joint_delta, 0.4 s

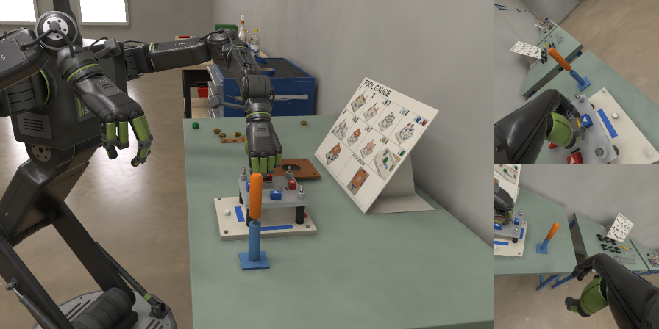R joints 94 76 -64 121 78 -91 47, 430 -331 245, 0 0 -100, 100 -8 0, 41, tips 15 19 124, 24 75 125, 6 75 126, -10 40 66, -21 39 60. L joints 103 15 -112 74 112 -39 -7, 569 -40 101, 0 0 -100, -51 86 0, 10, tips 15 -29 124, 15 -64 126, 7 -44 69, -10 -41 62, -21 -40 56. Torso joints 393. Base. Camera 883 -916 517, -33 87 -37, 93 36 2

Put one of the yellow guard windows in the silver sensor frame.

R500500500500500500500501t500500500i500500500m499501500r500500500l500500500 L494499498499495505501490t500497499i500502499m500500501r500500500l500500501 B500500500
